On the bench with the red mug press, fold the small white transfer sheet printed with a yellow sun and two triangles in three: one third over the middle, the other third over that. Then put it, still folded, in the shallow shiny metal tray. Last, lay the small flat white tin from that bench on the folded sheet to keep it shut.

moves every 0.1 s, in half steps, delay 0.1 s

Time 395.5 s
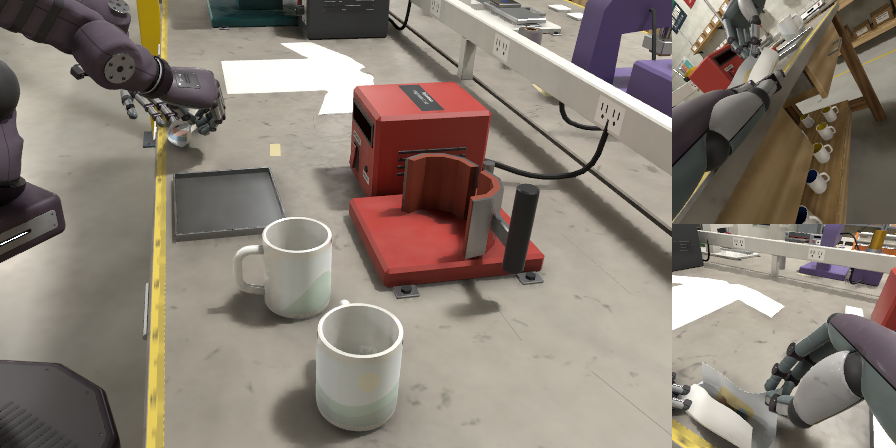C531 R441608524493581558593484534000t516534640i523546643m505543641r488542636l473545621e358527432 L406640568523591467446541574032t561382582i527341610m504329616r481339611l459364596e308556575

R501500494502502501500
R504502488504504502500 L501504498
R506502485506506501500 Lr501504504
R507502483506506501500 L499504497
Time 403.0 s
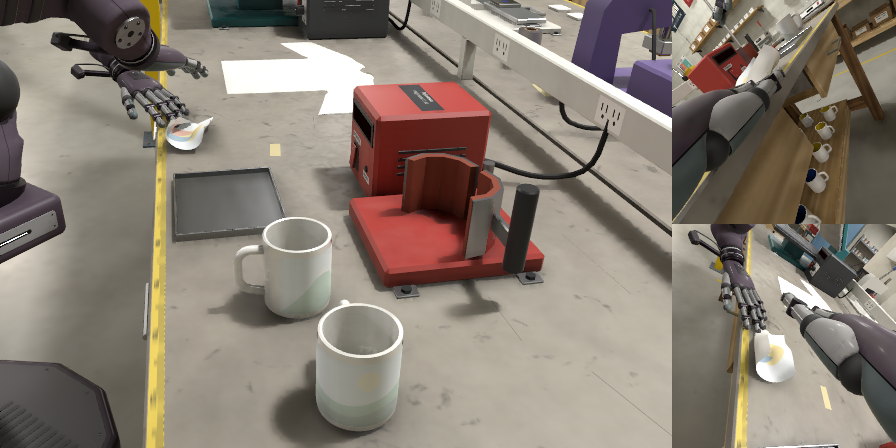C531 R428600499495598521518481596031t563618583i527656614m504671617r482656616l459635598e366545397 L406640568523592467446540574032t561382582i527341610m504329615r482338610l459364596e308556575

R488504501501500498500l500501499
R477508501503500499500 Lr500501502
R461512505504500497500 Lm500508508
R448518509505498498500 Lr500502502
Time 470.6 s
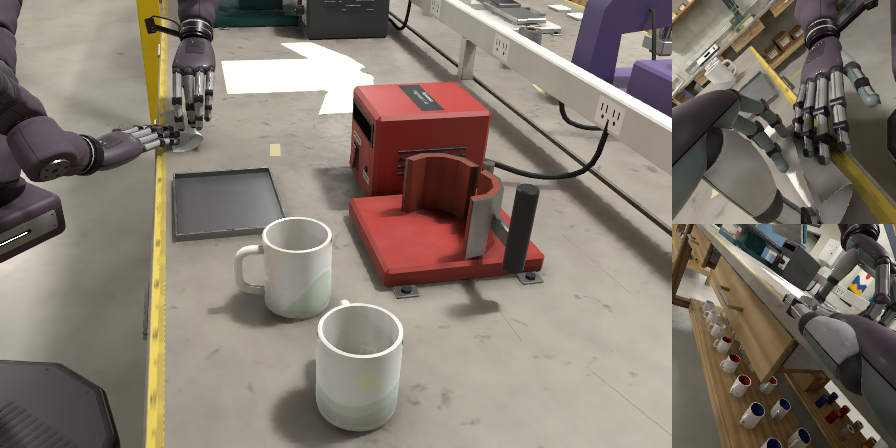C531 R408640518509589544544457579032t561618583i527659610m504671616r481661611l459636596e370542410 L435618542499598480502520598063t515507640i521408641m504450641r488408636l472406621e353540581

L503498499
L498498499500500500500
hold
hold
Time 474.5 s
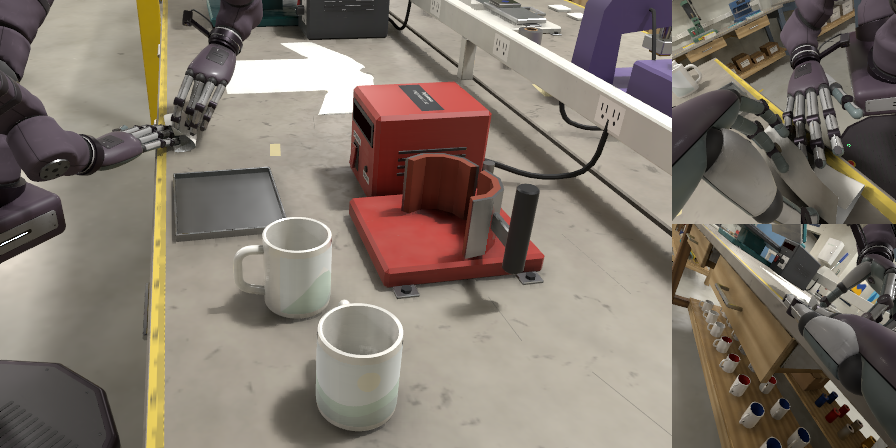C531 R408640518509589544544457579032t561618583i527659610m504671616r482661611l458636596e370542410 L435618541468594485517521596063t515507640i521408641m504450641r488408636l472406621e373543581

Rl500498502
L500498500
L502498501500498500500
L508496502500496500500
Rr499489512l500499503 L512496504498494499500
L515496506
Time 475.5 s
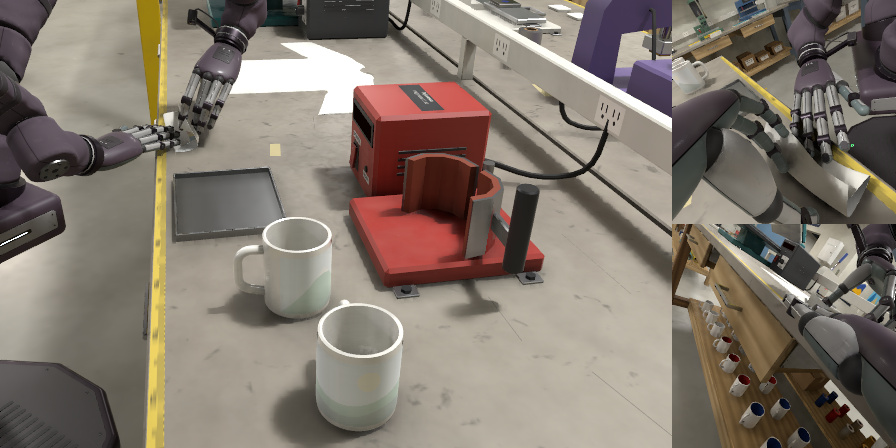C531 R408640518509589544544457579032t561618583i527659610m504671616r482662611l459637596e370542410 L439617542467593484514522597063t515507640i521408641m504450641r488408636l472406621e376545582

L507500504502504510500
hold
hold
hold
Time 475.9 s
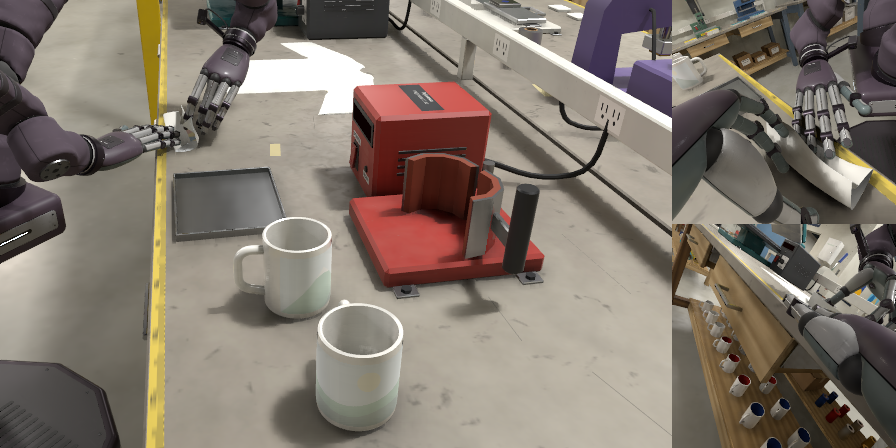C531 R408640518508589544544457579032t561618583i527659610m504671616r482661611l459636596e370542410 L440617543462591485514522597063t515507640i521408641m504450641r488408636l472406621e379547582

Rr498488512
hold
Rl500498502
hold
L500498500499498502500
L500498500498496504500
L502496501495494504500
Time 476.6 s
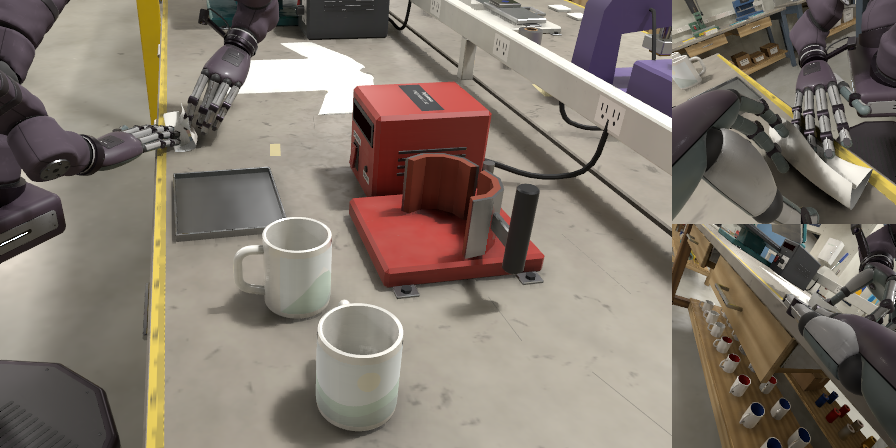C531 R408640518508589544544457579032t561618583i527659610m504671616r482661611l459636596e370542410 L440617543461591485514522597063t515507640i521408641m504450641r488408636l472406621e380547582

L502496501494494508500
L502494501493492510500
Rl500497503 L503494504491490513500
L503492504491486513500
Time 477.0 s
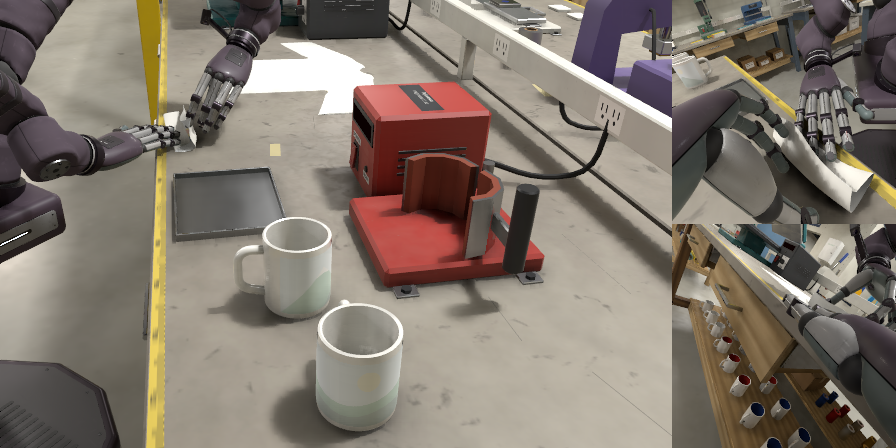C531 R408640518508589544544457579032t561618583i527659610m504671616r482661611l459636596e370542410 L441617543458589481510525596063t515507640i521408641m504450641r488408636l472406621e380548583

L503492504493486514500
L504492502494484515500
L501494503494484515500
L503494504494484515500
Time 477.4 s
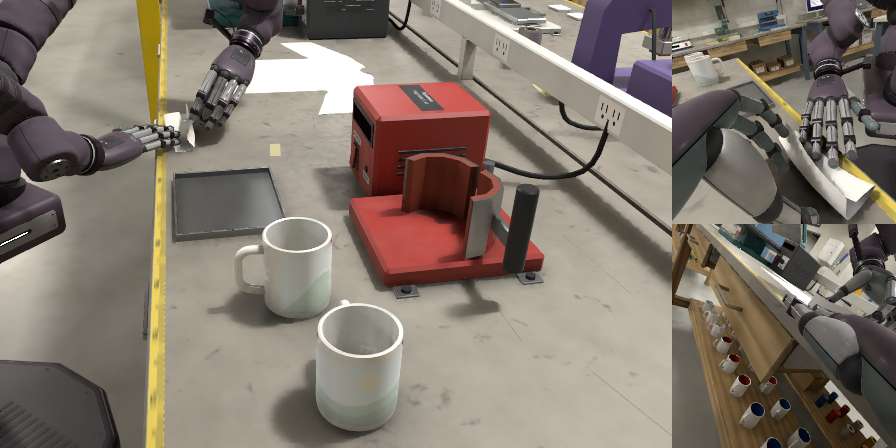C531 R408640518508589544544457579032t561618583i527659610m504671616r482661611l459636596e370542410 L441616543453585474500529596063t515507640i521408641m504450641r488408636l472406621e381550584

L503494504497484514500
L503494504498484512500
L502494501499486511500
L502496501500488509500
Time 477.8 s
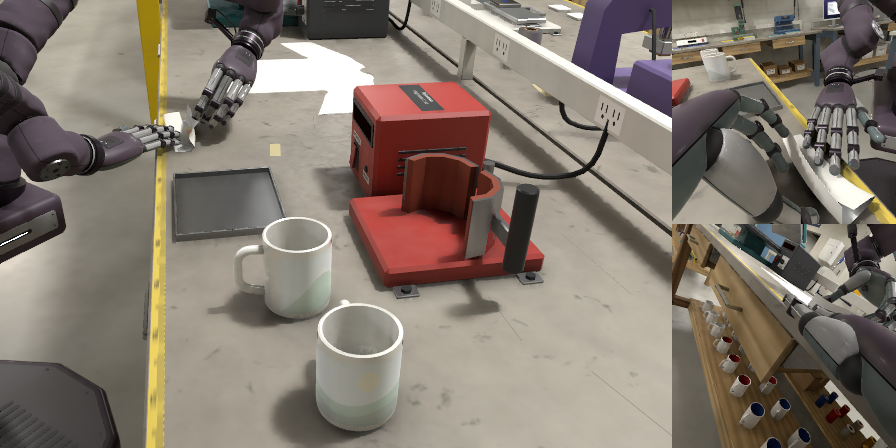C531 R408640518508589544544457579032t561618583i527659610m504671616r482661611l459636596e370542410 L442615544449580468489531594063t515507640i521408641m504450641r488408636l472406621e381551585

Rl500498503
L499498502500494504500
hold
Rr498488512
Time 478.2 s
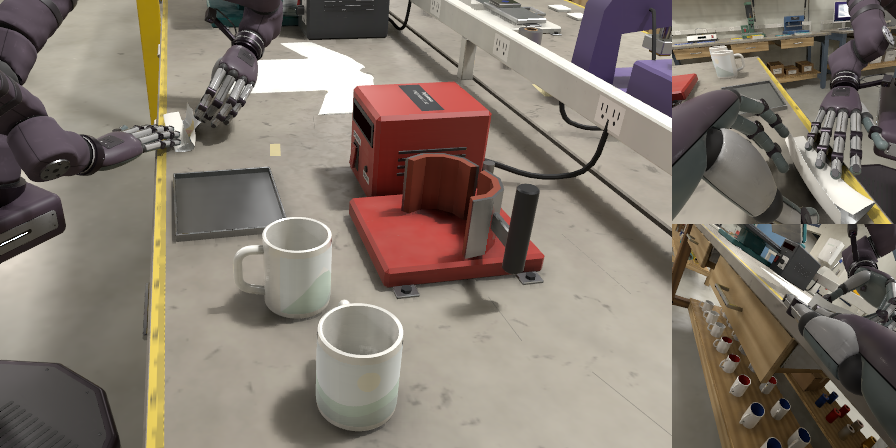C531 R408640518508589544544457579032t561618583i527659610m504671616r482661611l459636596e370542410 L442615544448578466484531594063t515507640i521408641m504450641r488408636l472406621e381551585

L498498499
hold
Rl500497502
hold
hold
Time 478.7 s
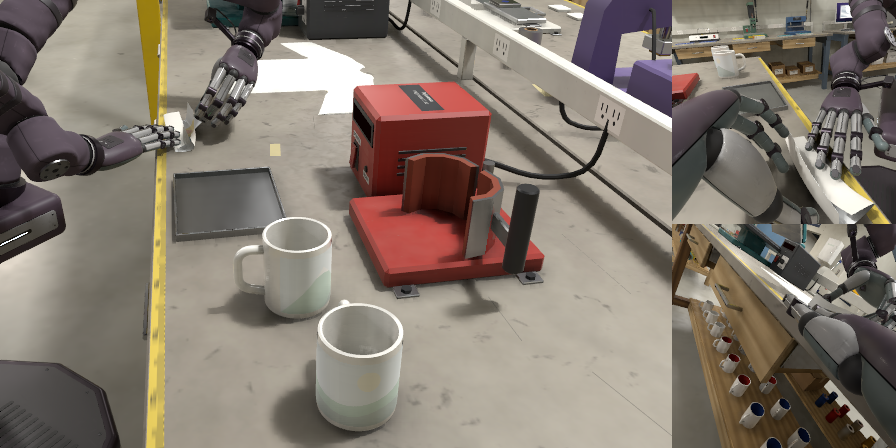C531 R408640518509589544544457579032t561618583i527659610m504671616r482661611l459636596e370542410 L442615544448578466484531594063t515507640i521408641m504450641r488408636l472406621e381552585

L498498499501498503500
L498496499501496507500
L498496499502494510500
Rl500498503 L496496498502492513500e507494495
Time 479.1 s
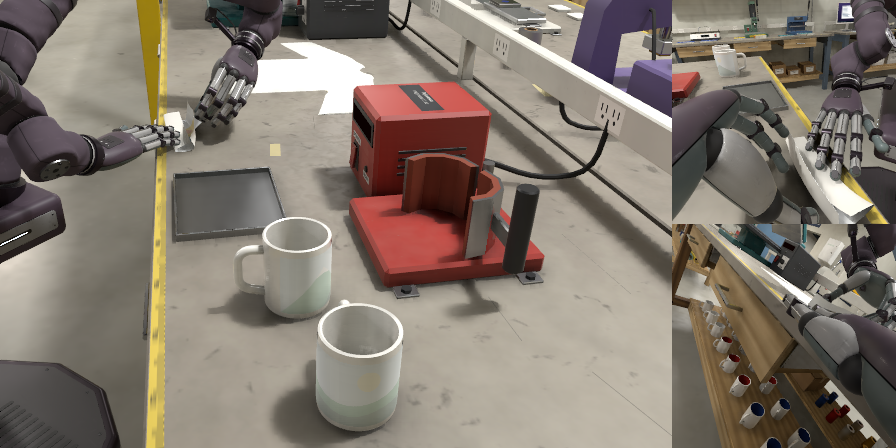C531 R408640518508589544544457579032t561618583i527659610m504671616r482661611l459636596e370542410 L442614544447577465482530594063t515507640i521408641m504450641r488408636l472406621e381551585

L494498499503492515500
L490498497505494516500
L486500497507496517500
L482502495508500515500
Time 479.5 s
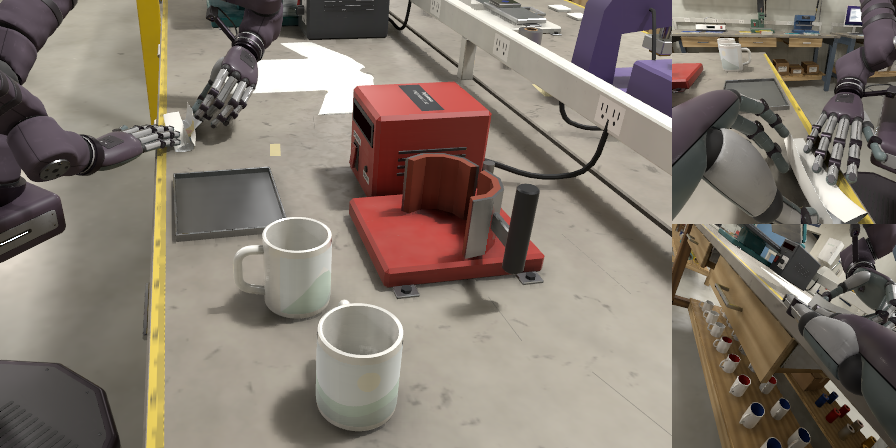C531 R408640518509589544544457579032t561618583i527659610m504671616r482661611l458636596e370542410 L441614544442573465476526594063t515507640i521408641m504450641r488408636l472406621e382550584

L480504494509502514500
L480506494506504510500
L480508494506506505500
L481508492506506501500
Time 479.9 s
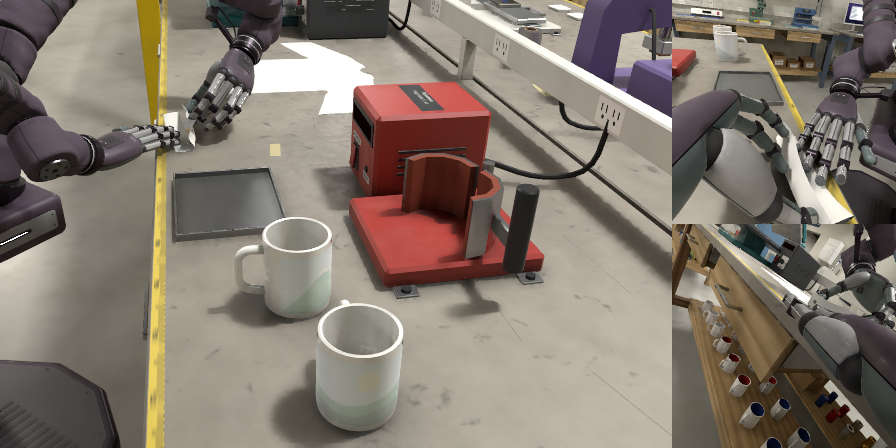C531 R408640518509589544544457579032t561618583i527659610m504671616r482661611l458636596e370542410 L438615543437571468476521595063t515507640i521408641m504450641r488408636l472406621e383549583

L482508491509508496500
L484506492511506492500
Rr498487511 L489504492510506489500
L492502494507504490500
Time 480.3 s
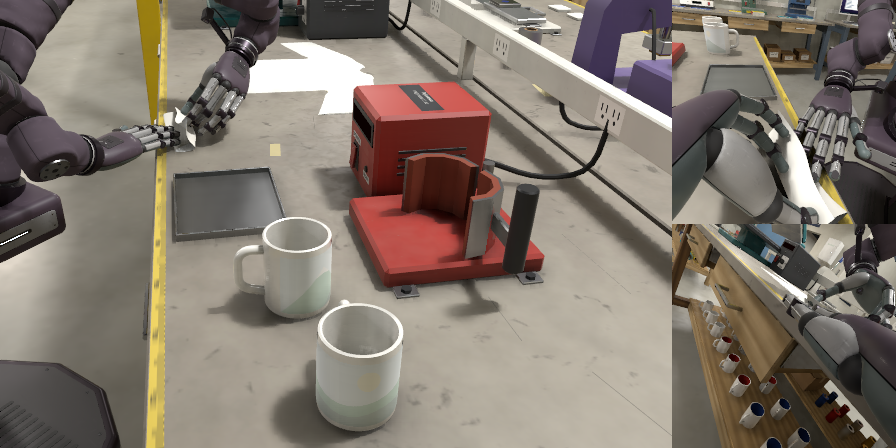C531 R408640518509589544544457579032t561618583i527659610m504671616r482661611l458636596e370542410 L436616542437573473480518596063t515507640i521408641m504450641r488408636l472406621e382547582

L496500495
L496500498503502495500
Rr498488512
hold
